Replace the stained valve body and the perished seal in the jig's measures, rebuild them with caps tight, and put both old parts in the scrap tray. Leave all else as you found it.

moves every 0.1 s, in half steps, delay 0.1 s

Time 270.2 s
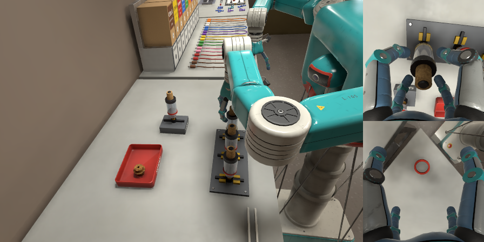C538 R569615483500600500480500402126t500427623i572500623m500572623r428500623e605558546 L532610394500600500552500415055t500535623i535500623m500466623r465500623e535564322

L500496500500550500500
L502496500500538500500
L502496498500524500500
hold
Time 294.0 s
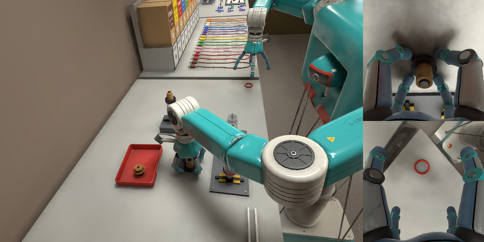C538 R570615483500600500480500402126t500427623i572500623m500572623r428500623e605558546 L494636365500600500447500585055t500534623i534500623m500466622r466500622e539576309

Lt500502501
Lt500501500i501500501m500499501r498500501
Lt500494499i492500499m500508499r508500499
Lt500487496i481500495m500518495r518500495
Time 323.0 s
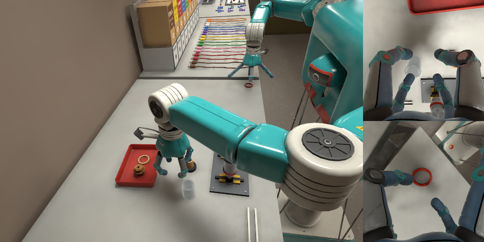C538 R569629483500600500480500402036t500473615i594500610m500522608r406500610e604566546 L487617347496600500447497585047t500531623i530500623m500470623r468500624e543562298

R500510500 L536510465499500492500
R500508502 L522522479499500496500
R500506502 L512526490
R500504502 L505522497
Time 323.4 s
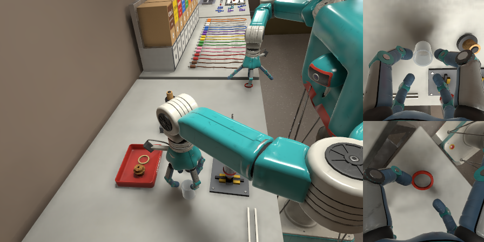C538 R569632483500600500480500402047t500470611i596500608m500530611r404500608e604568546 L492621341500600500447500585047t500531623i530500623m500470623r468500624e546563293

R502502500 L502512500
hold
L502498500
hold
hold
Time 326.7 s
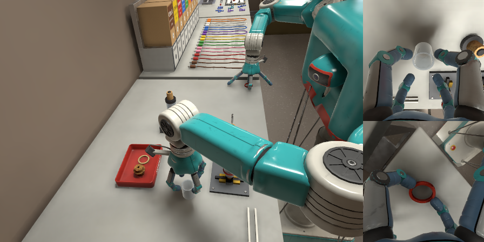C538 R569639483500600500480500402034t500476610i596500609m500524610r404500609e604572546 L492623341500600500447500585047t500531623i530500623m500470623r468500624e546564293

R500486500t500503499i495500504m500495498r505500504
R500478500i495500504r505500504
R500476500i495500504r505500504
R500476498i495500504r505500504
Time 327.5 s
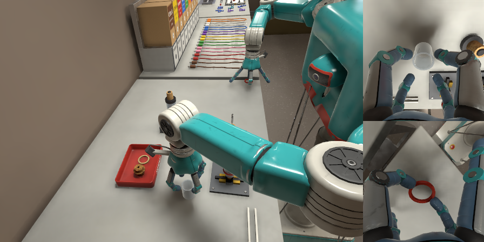C538 R569633483500600500480500402034t500476611i585500618m500523610r415500618e604568546 L492623341500600500447500585047t500531623i530500623m500470623r468500624e546564293

hold
hold
R502490498
R504482499
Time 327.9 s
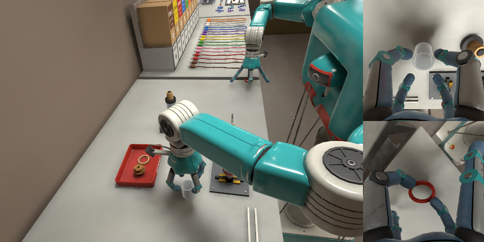C538 R569632483500600500480500402034t500476611i582500619m500523610r418500619e604568546 L492623341500600500447500585047t500531623i530500623m500470623r468500624e546564293

R502472500
R500466500
R498460500
R500454500
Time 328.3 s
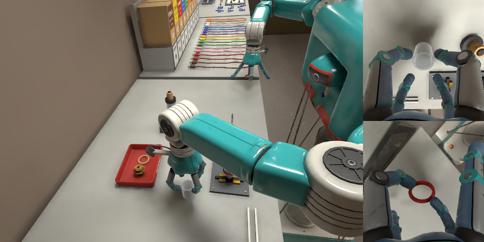C538 R569625483500600500480500402034t500476611i582500619m500523610r418500619e604564546 L492623341500600500447500585047t500531623i530500623m500470623r468500624e546564293

R502444500500504500500
R506436501500508500500
R504432501500514500500
R501432496500516498500
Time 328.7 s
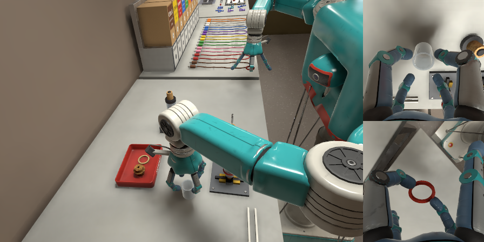C538 R569613483499600500474500403034t500476611i582500619m500523610r418500619e605557546 L492623341500600500447500585047t500531623i530500623m500470623r468500624e546564293

R494436487500516498500
R490442476500516500500
R486454463500518500500
R481468452500518500500
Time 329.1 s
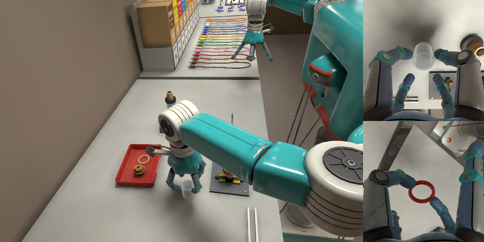C538 R567601479500600500462500408034t500476611i582500619m500523610r418500619e599553543 L492623341500600500447500585047t500531623i530500623m500470623r468500624e546564293

R477482444500516500500
R476490439500516500500
R476496439500516500500
R475498441500518500500
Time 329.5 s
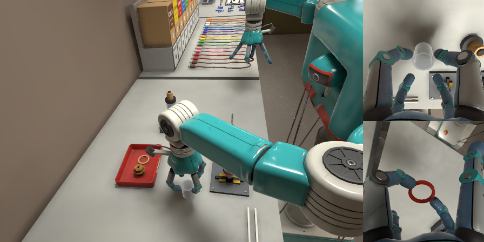C538 R561599466500600500451500413034t500476611i582500619m500523610r418500619e585553534 L492623341500600500447500585047t500531623i530500623m500470623r468500624e546564293

R476496439500518502500
R476496437500516502500
R476496437500516500500
R478496438500516500500
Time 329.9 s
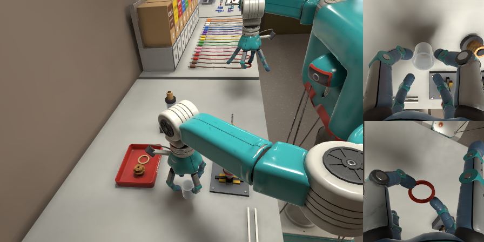C538 R556599453500600500440500420034t500476611i582500619m500523610r418500619e573554522 L492623341500600500447500585047t500531623i530500623m500470623r468500624e546564293

R479494440500516502500
R479492440500518502500e466488446
R482492438500518500500
R480492438498516500500
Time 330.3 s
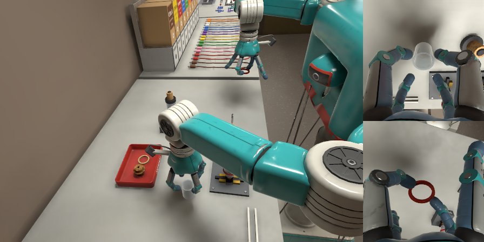C538 R551598440500600501430501428034t500476611i582500619m500523610r418500619e565552510 L492623341500600500447500585047t500531623i530500623m500470623r468500624e546564293

R480496438498516500500
R477496440500516502500
R477494440500516502500
R479494440500516500500
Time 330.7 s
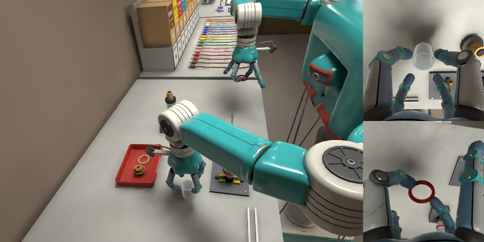C538 R546598426500600500422500437034t500476611i582500619m500523610r418500619e560551497 L492623341500600500447500585047t500531623i530500623m500470623r468500624e546564293

R479494442500516500500
R477494444500512502500
R477492442500508502500
R479492440
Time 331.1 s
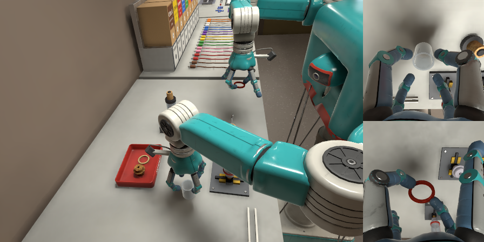C538 R540598414500600500416500445034t500476611i582500619m500523610r418500619e557551484 L492623341500600500447500585047t500531623i530500623m500470623r468500624e546564293

R479498442
R477502444
R477502445
R480502446
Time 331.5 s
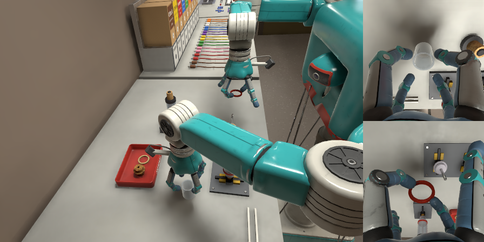C538 R535598402500600501416500445034t500476611i582500619m500523610r418500619e557551470 L492623341500600500447500585047t500531623i530500623m500470623r468500624e546564293

R485510453
R490520464
R495528481
R499528494
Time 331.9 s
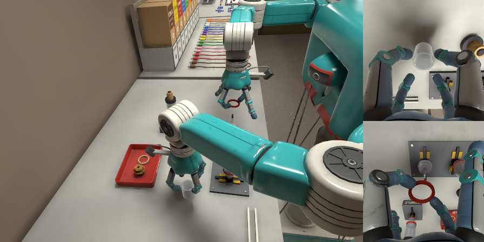C538 R532603394500600501416500445034t500476611i582500619m500523610r418500619e557553461 L492623341500600500447500585047t500531623i530500623m500470623r468500624e546564293

R502522498
R502514500e498504502
R502506500
hold
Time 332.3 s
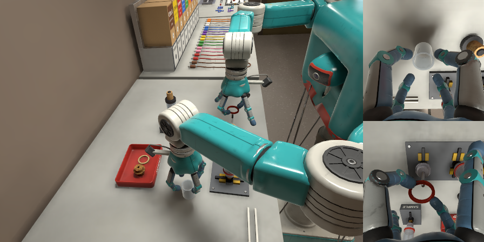C538 R532607394500600500416500445034t500476611i582500619m500523610r418500619e557555461 L492623341500600500447500585047t500531623i530500623m500470623r468500624e546564293

R502498500
hold
hold
R500500500
R500504500
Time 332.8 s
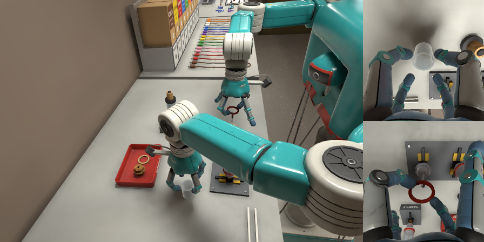C538 R532607394500600500416500445034t500476611i582500619m500523610r418500619e557555461 L492623341500600500447500585047t500531623i530500623m500470623r468500624e546564293

R500508498t500504498i505500497m500496499r495500497
R500512498
R500518498
R501524496
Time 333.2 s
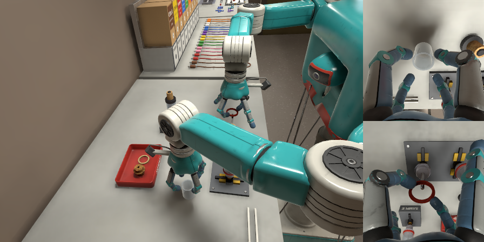C538 R532610394500600500416500445034t500477611i585500617m500524611r415500617e557557461 L492623341500600500447500585047t500531623i530500623m500470623r468500624e546564293

R501524496m500494498
R500522498
R500520500
R502522500
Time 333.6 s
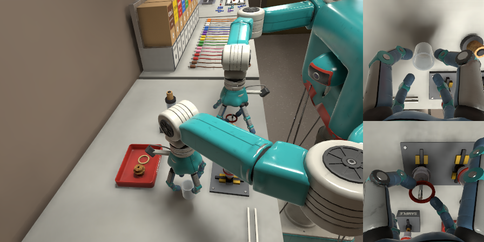C538 R531616393500600500416500445033t500477611i587500616m500524611r413500616e557560460 L492623341500600500447500585047t500531623i530500623m500470623r468500624e546564293

R502520498
R502516498
R500510500
R500506500
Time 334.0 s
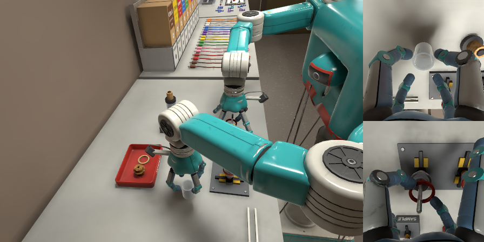C538 R531620393500600500416500445033t500477611i587500616m500524612r413500616e557563460 L492623341500600500447500585047t500531623i530500623m500470623r468500624e546564293

hold
hold
hold
R504496501498500498500
R506496503496500497500
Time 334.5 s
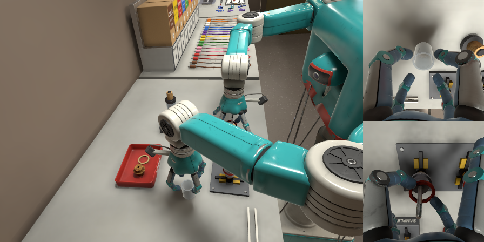C538 R531621393500600500416500445033t500477611i587500616m500524612r413500616e557563460 L492623341500600500447500585047t500531623i530500623m500470623r468500624e546564293

R506496503495500495500
R506494503495500495500
R504496501493500493500
R506496501493500493500
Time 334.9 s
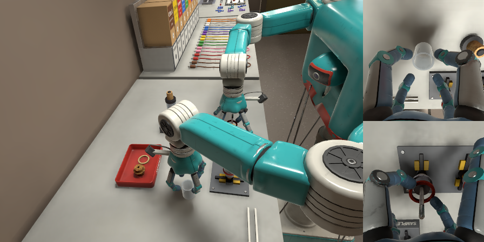C538 R532621393504600497416501445033t500477611i587500616m500524612r413500616e557565463 L492623341500600500447500585047t500531623i530500623m500470623r468500624e546564293

R506496501495500495500
R504496501496500497500
Rt500503499m500493497
hold
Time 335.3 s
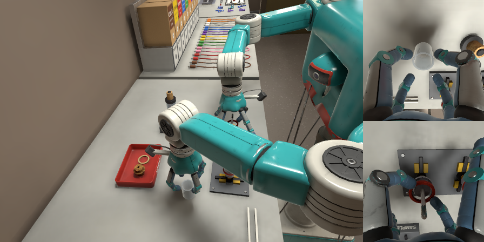C538 R533621393507599493416502445033t500477611i587500616m500524612r413500616e557566464 L492623341500600500447500585047t500531623i530500623m500470623r468500624e546564293

hold
R504498501
R504500501
R502502500
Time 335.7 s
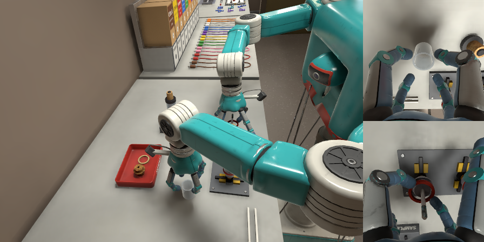C538 R533621393507599493416502445033t500476611i587500616m500523611r413500616e557566464 L492623341500600500447500585047t500531623i530500623m500470623r468500624e546564293

R500502498
R500502498
R502502500
hold
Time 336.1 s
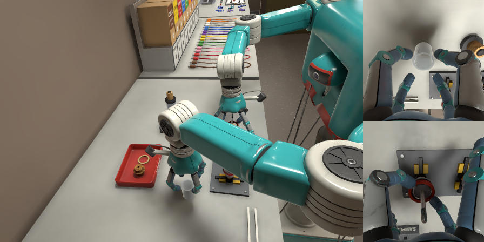C538 R533622393507599493416502445033t500476611i587500616m500523611r413500616e557566464 L492623341500600500447500585047t500531623i530500623m500470623r468500624e546564293

R504500501
R504500501
hold
hold
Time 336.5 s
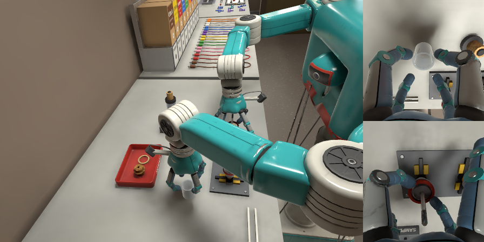C538 R533623393507599493416502445033t500476611i587500616m500523611r413500616e557567464 L492623341500600500447500585047t500531623i530500623m500470623r468500624e546564293

R500498500
R500496500
R500496498
R498496498
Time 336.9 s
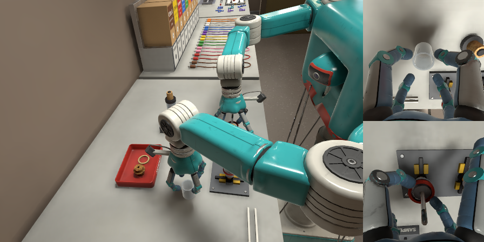C538 R533623393507599493416502445033t500476611i587500616m500523611r413500616e557567464 L492623341500600500447500585047t500531623i530500623m500470623r468500624e546564293

hold
hold
R502494500
hold
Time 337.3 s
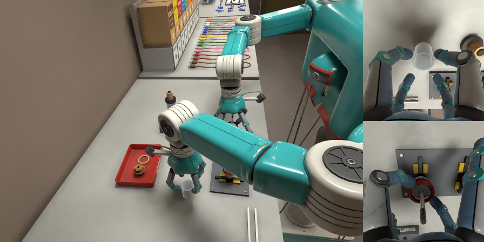C538 R532622393507599493416502445033t500476611i587500616m500523611r413500616e557567463 L492623341500600500447500585047t500531623i530500623m500470623r468500624e546564293

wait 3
R502498498
R502500498
R500502500
hold
